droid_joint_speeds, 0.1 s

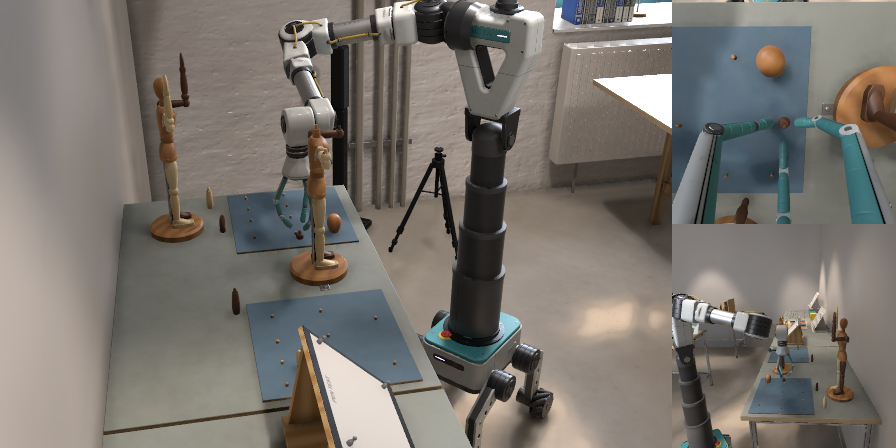R joints 75 59 -100 112 73 -72 37, 509 -296 48, 0 0 -100, 94 34 0, 37, tips 0 -24 199, 21 13 200, -22 12 200. Torso joints 488. Base. Camera 1920 975 1050, -69 -56 -47, -63 78 0

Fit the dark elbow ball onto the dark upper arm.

[-0.12, -0.07, -0.03, -0.11, -0.08, 0.11, -0.05, 0.82, 0.000, 0.035, -0.010, -0.062, -0.028, -0.014, 0.055, -0.026, -0.014, 0.000, 0.000, 0.000, 0.00]
